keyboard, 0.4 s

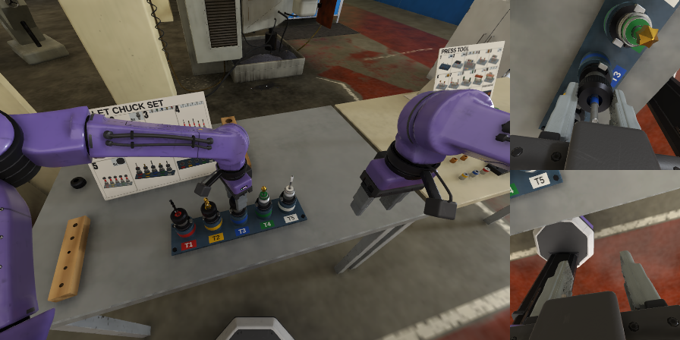R 247 369 228, 0 100 1, 98 0 19, 59. L -53 488 320, 0 100 0, 57 0 -82, 40. Base. Head 0 49. Camera 1472, 0 75 66, 100 0 0

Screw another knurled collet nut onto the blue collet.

L> e4 x4
